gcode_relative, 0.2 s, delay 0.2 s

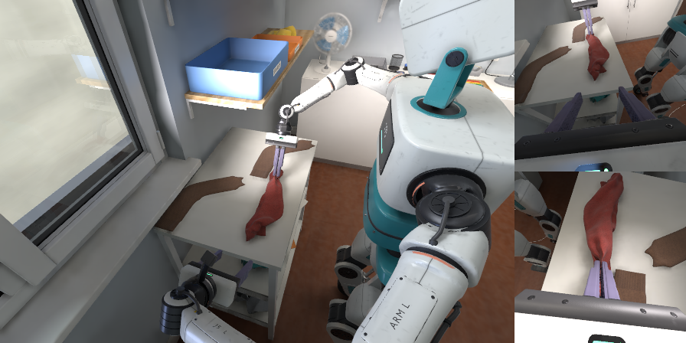R 464 -206 818, -2 53 -85, 100 4 0, 4. L 455 260 889, -3 -78 -62, -100 3 1, 84. Base. Camera 254 578 1545, 27 -70 -66, -94 -34 -2

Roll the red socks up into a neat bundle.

T1 G91 G1 X-4.0 Y0.4 Z7.2 A0.5 B0.3 C0.0 S0.4
T2 G91 G1 X-3.4 Y-23.4 Z-1.2 A4.0 B-0.2 C0.0 S46.6
